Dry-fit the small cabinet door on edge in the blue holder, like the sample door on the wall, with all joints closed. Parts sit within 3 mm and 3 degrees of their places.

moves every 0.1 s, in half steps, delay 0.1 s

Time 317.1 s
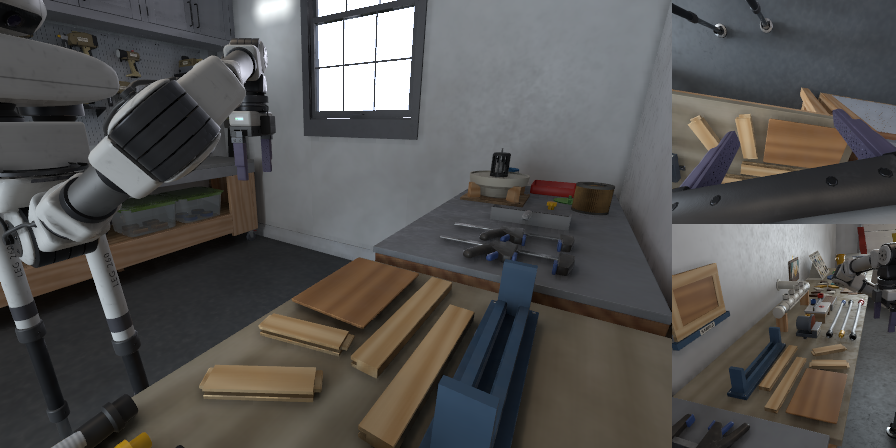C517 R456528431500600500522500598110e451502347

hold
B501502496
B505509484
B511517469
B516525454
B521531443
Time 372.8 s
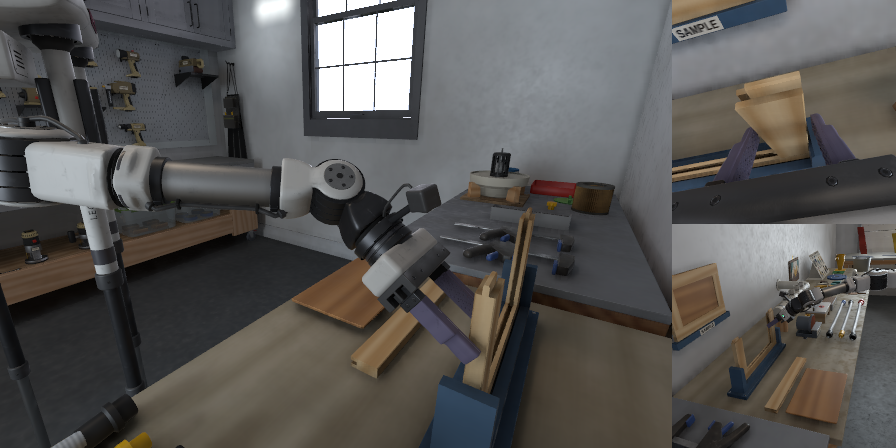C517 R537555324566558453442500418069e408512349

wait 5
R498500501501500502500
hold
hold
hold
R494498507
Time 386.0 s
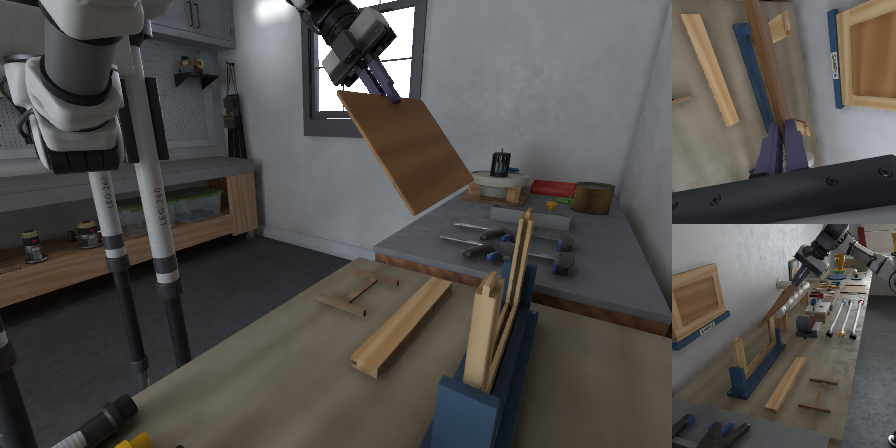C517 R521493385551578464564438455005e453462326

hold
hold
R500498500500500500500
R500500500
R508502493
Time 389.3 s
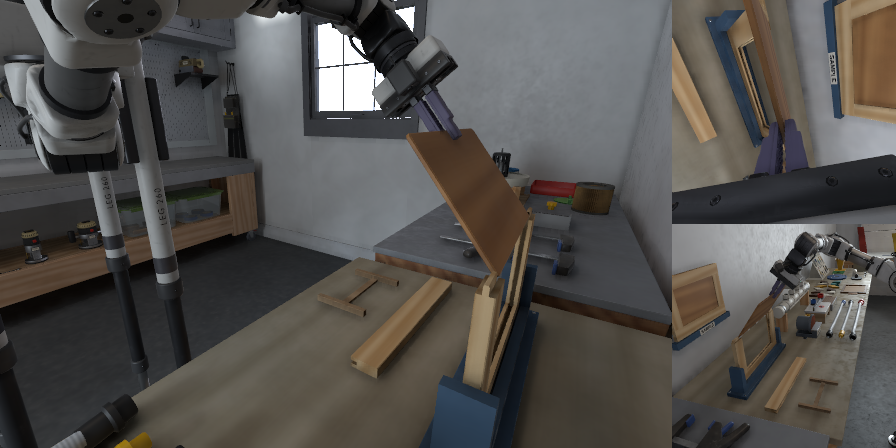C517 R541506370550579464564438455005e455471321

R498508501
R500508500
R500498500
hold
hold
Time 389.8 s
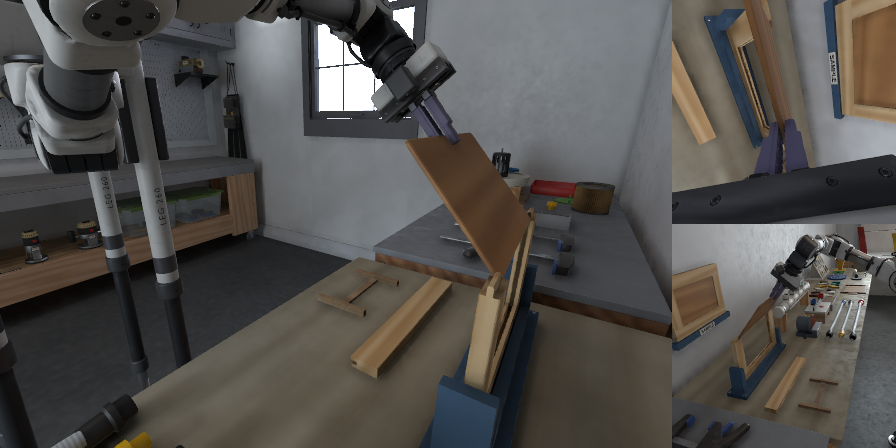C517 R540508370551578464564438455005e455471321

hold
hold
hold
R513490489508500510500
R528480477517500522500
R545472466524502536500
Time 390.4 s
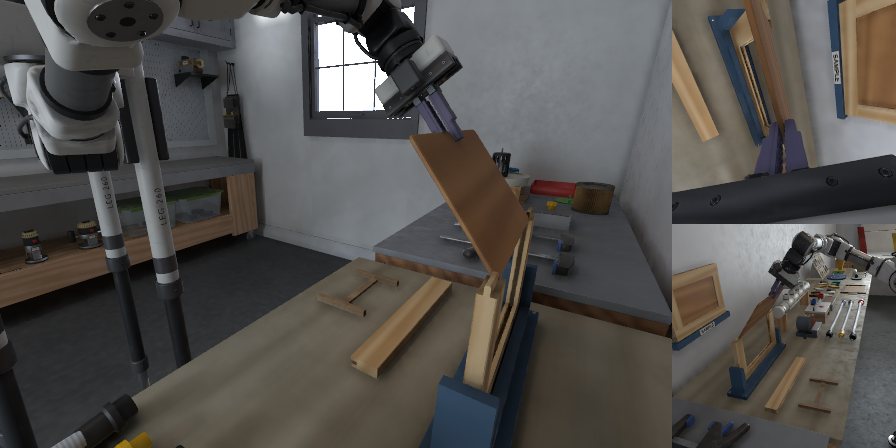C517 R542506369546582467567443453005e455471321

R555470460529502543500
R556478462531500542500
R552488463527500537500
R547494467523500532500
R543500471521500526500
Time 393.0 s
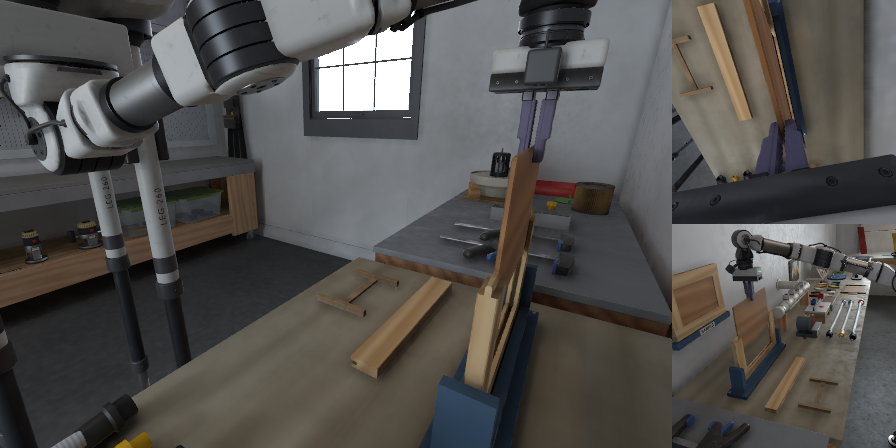C517 R561514356500600500582500442005e476481342

R500580500
R499572503
R497560503
R498540501
R500522500
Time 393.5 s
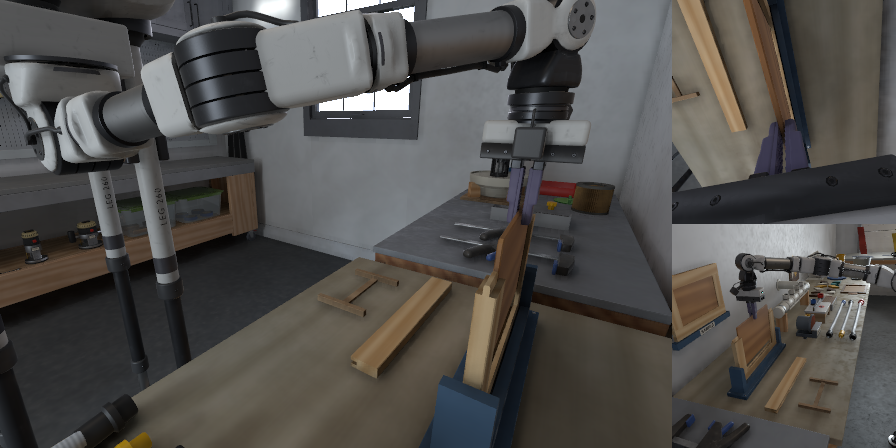C517 R561533356500600500582500442005e474491335

hold
R500502500
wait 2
R500500500
R502504499
R502508499
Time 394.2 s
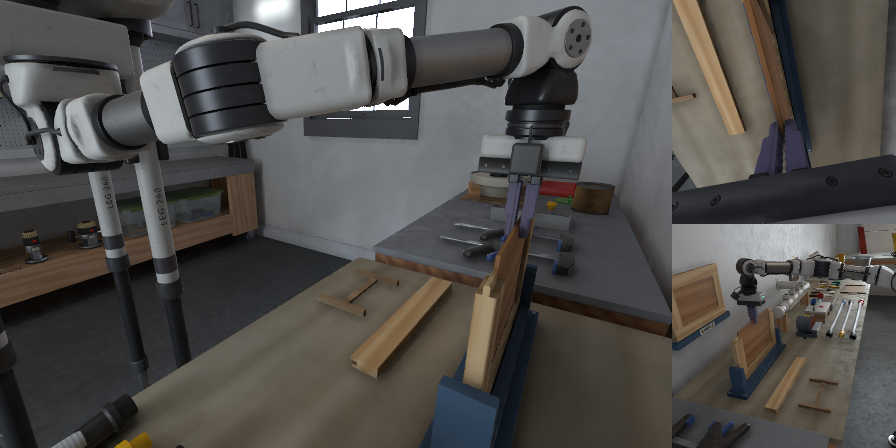C517 R561537356500600500582500442005e474493334

R500510500
R501510502
R499510503
R499510503
R500512500
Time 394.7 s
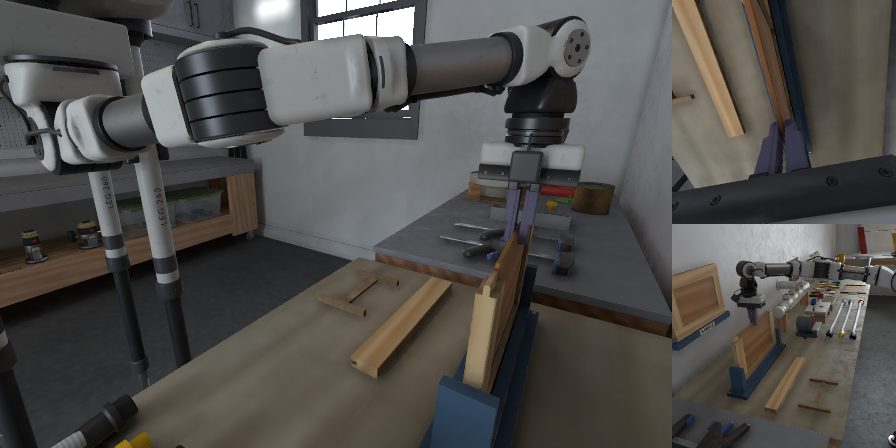C517 R561539356500600500582500442005e474494334

R499510498
R501508497
R501506497
hold
R500500500
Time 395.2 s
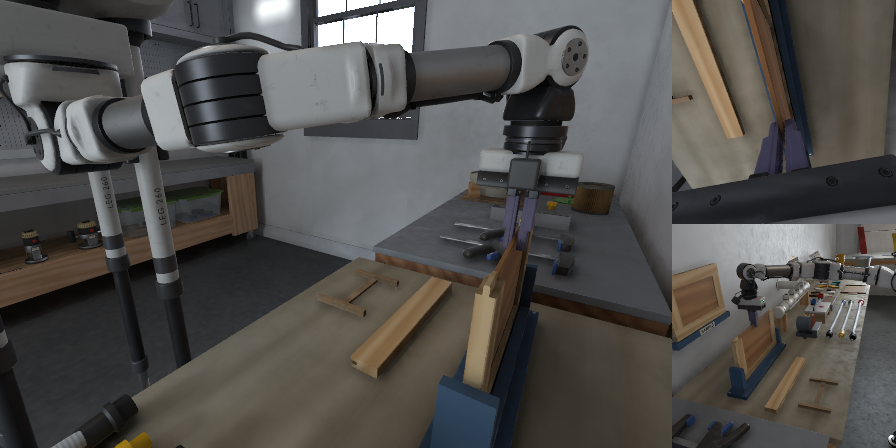C517 R561541356500600500582500442005e474495334

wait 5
R500500500500500500535
hold
hold
hold
hold
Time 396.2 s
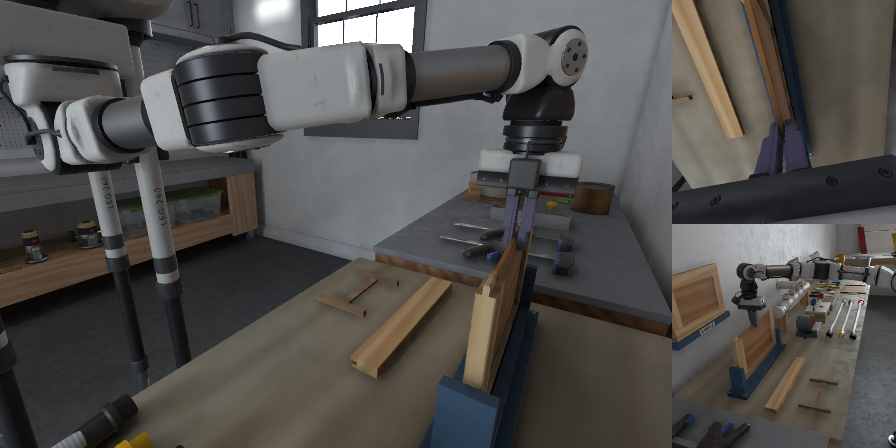C517 R561541356500600500582500442012e474495334

hold
hold
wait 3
R500488500
R500472500500500500510
R497450503
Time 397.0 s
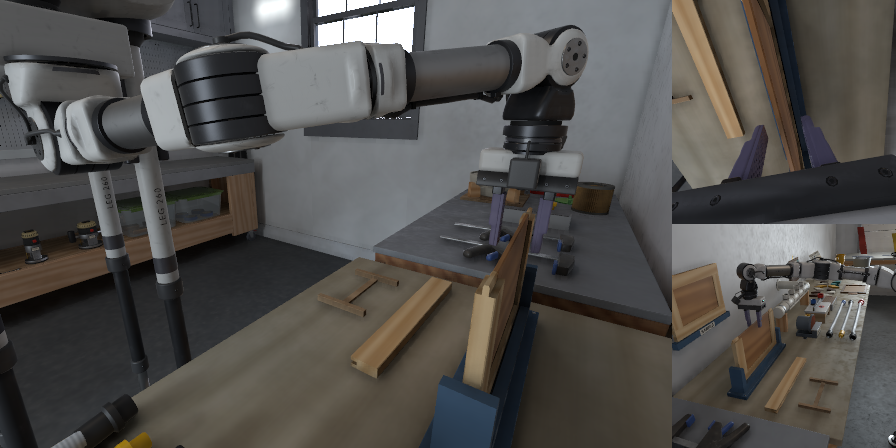C517 R561540356500600500582500442040e474494334

R495436510500500500530
R491434533501500497500
R485446561503500497528
R480476589505502496500
R479506608506502498500
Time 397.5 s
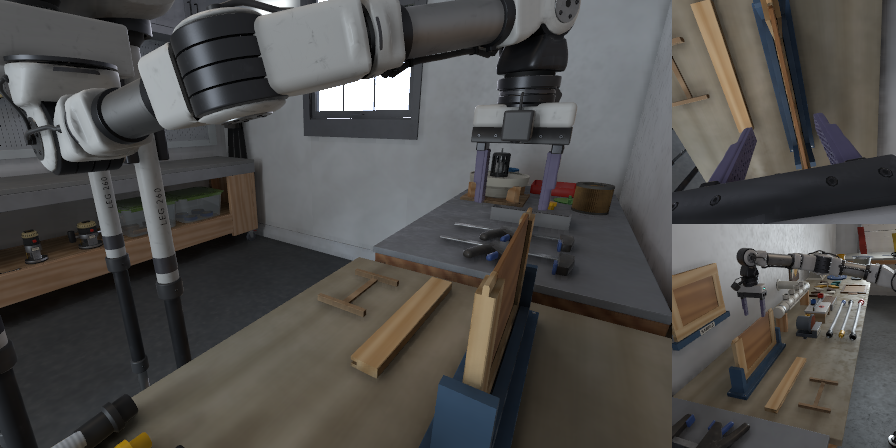C517 R559526363501600501582499442075e474487336

R486532616507500497500
R492546614507500495500
R496560604507502495500
R498572597509502495500
R501584589509502495500
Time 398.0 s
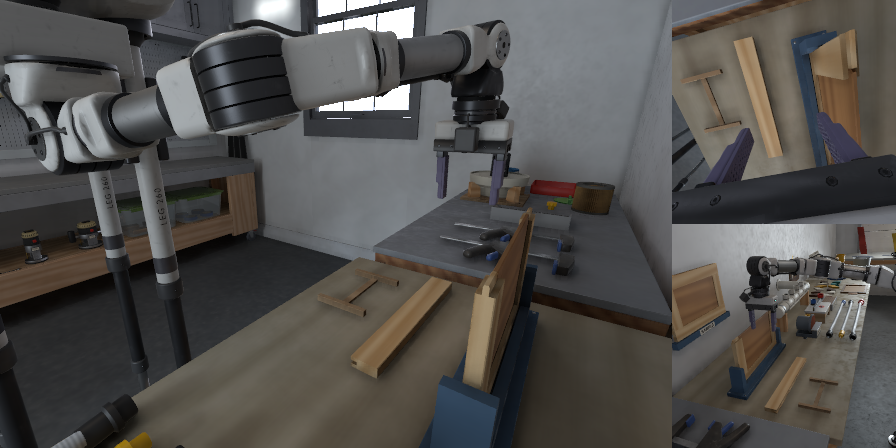C517 R556534391505600506581499441075e477492340

R502592585507500495500
R502598580505500496500
R502600574505500496500
R502600561505500496500
R501594549505500496500
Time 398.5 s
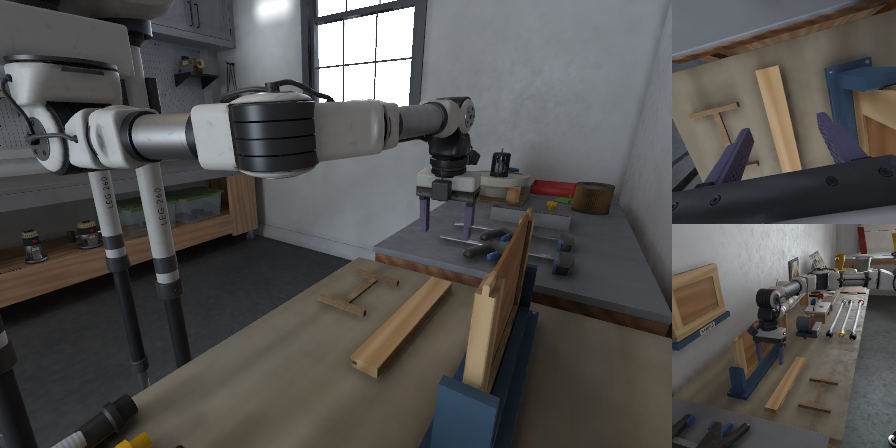C517 R556558413509599511580500440075e482504348

R499574532
R499552520
R498526507
hold
hold
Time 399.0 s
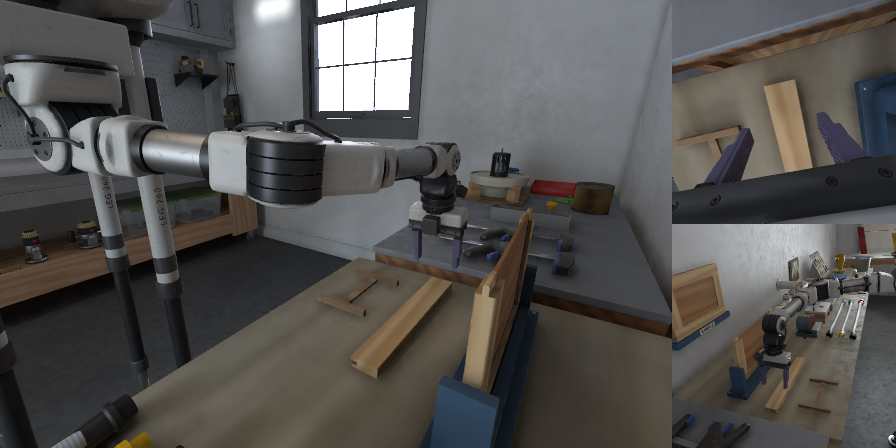C517 R556575421510599513580500440075e484513352

hold
R492500484e494510485
R480504465497502503500e486508469
R460508440494502507500
R443512423490500508500
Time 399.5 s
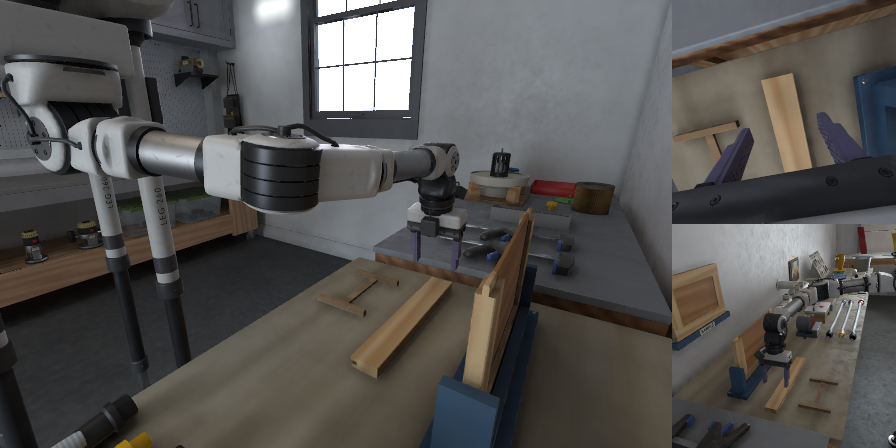C517 R554576418510599513580500440075e482514349

R439522416488500509500
R440532420487500511500
R449542434487500511500
R465546451490500508500
R479548474
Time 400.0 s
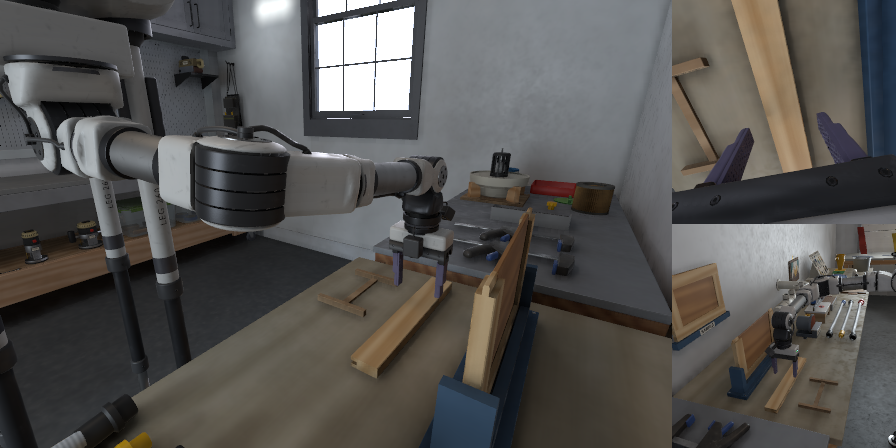C517 R540582398502600503580500440075e474515334

R491546488
R499534496498500501500
R502520499498500501460
R503508501500500500460
R500502500500500500460
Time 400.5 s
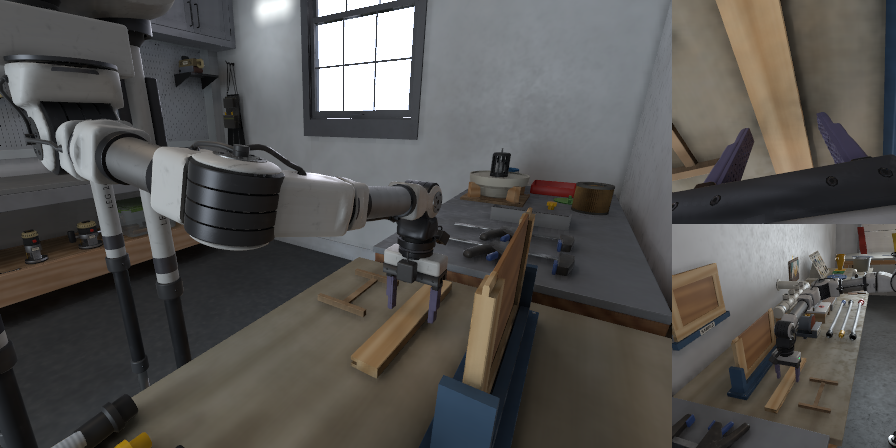C517 R537592395500600500580500440075e473519332

R500500500500500500460
R500500500500500500460
R500500500500500500490
R500500500500500500490
R500500500500500500490
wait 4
R500490500
R500480500
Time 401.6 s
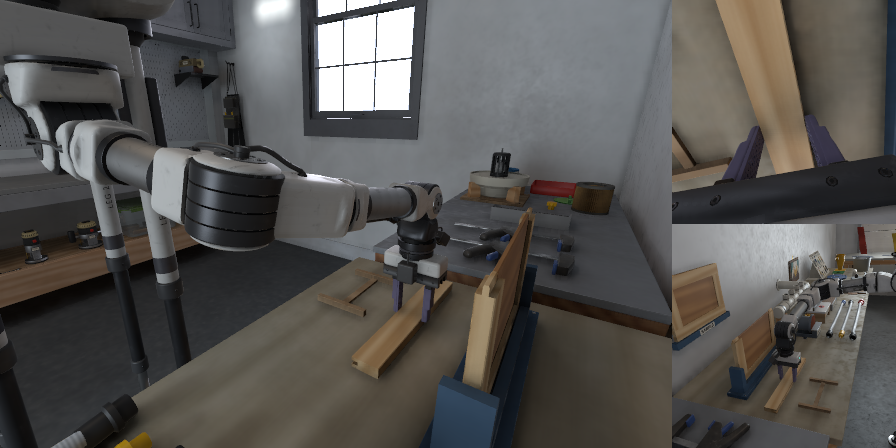C517 R537592395500600500580500440049e473519333

R502466499
R502458499
R502462499
R500472500
R501486502
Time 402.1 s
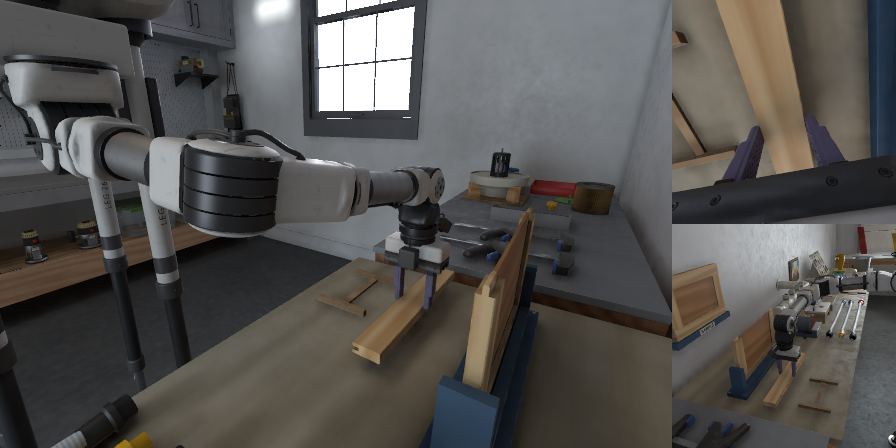C517 R537584394500600500580500440049e473515332

hold
hold
hold
B500498500
B500493500
B500485501
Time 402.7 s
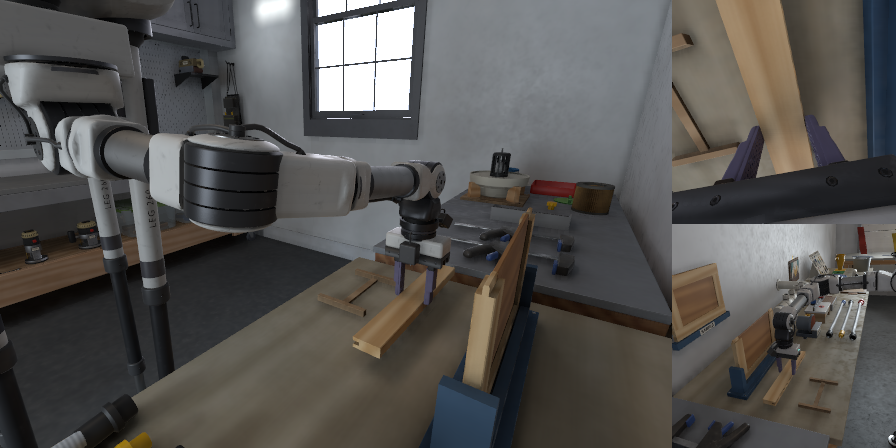C517 R537583395500600500580500440049e473514332

B501477501
B501470501
R499498498 B501465501
B500461502
B501460502
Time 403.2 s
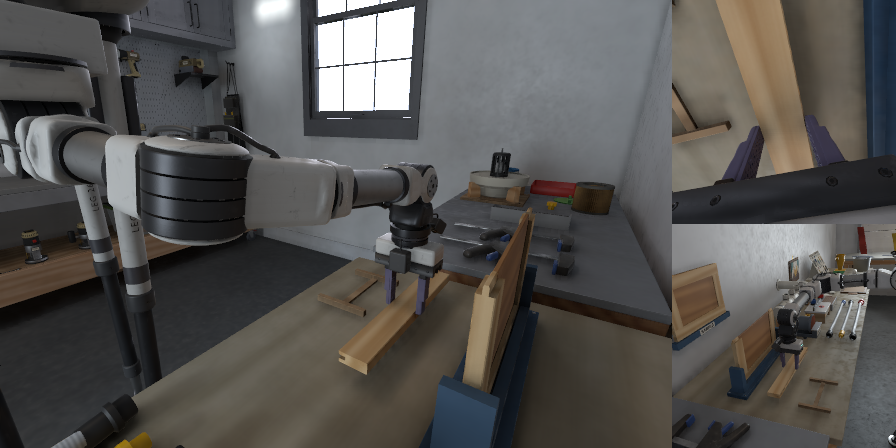C517 R530583385500600500580500440049e466514322

B501461502
B501464502
B500467502
B500473501
B500480500
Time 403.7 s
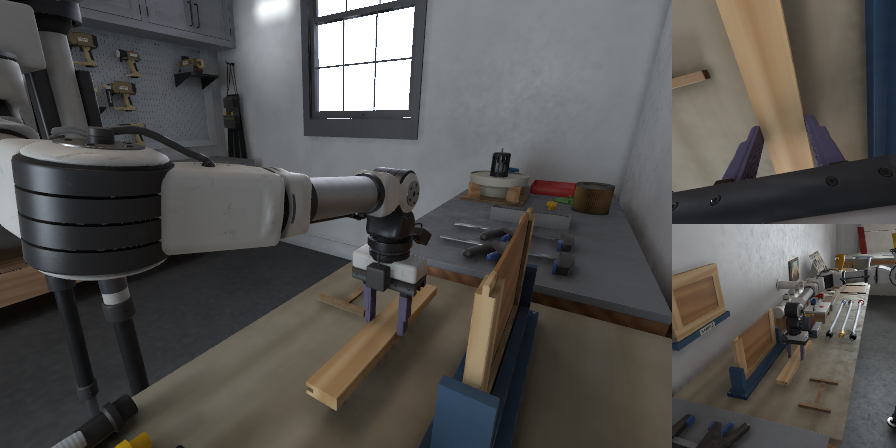C517 R519583370500600500580500441049e455514306

B501488500
hold
hold
hold
hold
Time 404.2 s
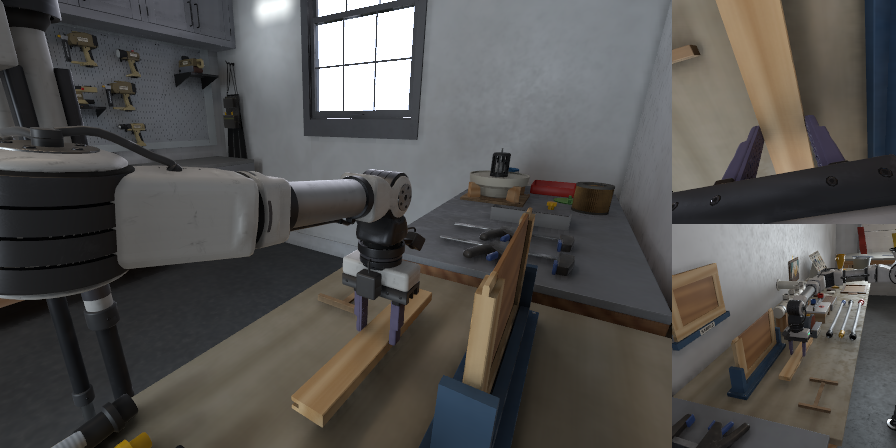C517 R516583365500600500580500441049e452514302

hold
hold
hold
R507486502495500493500
R515470501487500483500
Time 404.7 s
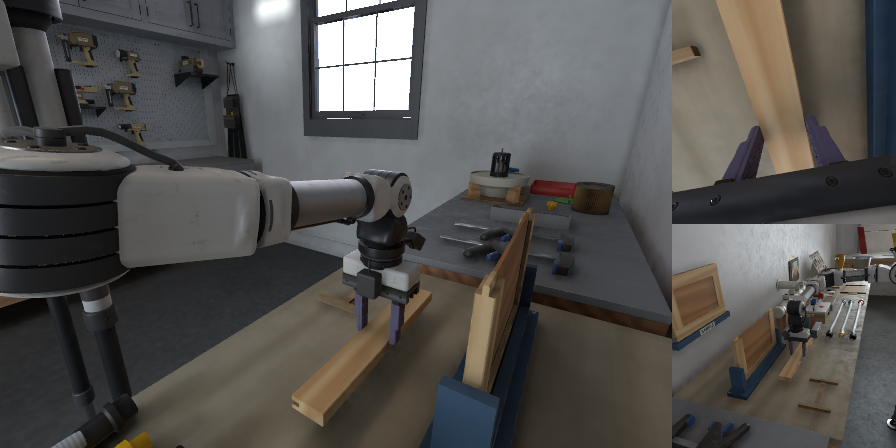C517 R516583365501600500580499441049e452514302

R526452501479500472500
R534438500473500461500
R540428500468498454500
R544426496465498453500
R542426497465500451500
